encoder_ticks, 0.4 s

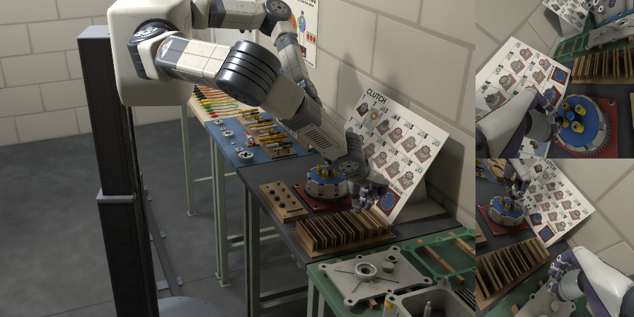R joints 103 51 -144 90 -39 13 129, 567 -296 1022, 0 0 -100, 71 70 1, 10, tips 15 34 124, 23 59 125, 6 59 126, -10 40 66, -21 39 59. L joints 81 27 -119 99 32 -43 79, 539 42 979, 1 1 -100, -89 45 0, 0, tips 15 -36 124, 16 -59 126, 6 -44 67, -10 -40 59, -21 -39 53. Torso joints 898. Base. Camera 291 -1412 1746, -2 89 -46, 100 1 -2
3222,2633,405,3076,1609,2195,3517,10,15,34,124,23,59,125,6,59,126,-10,40,66,-21,39,59,2972,2355,697,3174,2407,1554,2952,0,15,-36,124,16,-59,126,6,-44,67,-10,-40,59,-21,-39,53,898,0,0,2048

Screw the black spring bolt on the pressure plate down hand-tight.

3222,2632,405,3076,1609,2195,3518,10,16,35,124,23,59,125,6,59,126,-10,40,66,-21,39,59,2974,2356,696,3168,2420,1568,2940,4,14,-32,124,15,-62,126,6,-44,68,-10,-40,60,-21,-39,54,899,0,0,2048
